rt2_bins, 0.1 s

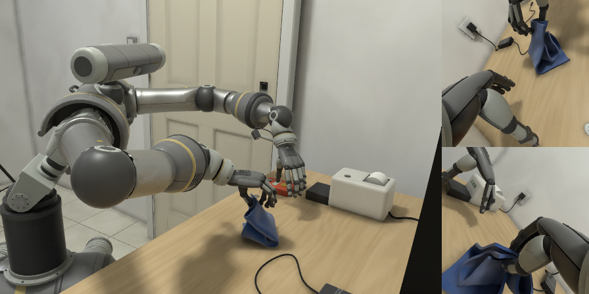R 653 -269 96, 42 -5 -91, 90 -11 42, 11, tips 14 18 105, 17 37 99, 3 48 105, -11 60 102, -23 64 92. L 755 -136 78, 0 0 -100, -9 100 0, 81, tips 13 10 103, 18 -89 104, 3 -90 105, -11 -90 102, -23 -87 86. Camera 419 -1068 500, 15 94 -30, 99 -15 3

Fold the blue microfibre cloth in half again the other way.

0 130 128 130 128 128 123 221 128 128 128 128 128 128 128 128 128 128 128 128 128 128 128 128 128 128 128 128 128 0 128 128 128 128 128 128 128 128 128 128 128 128 128 128 128
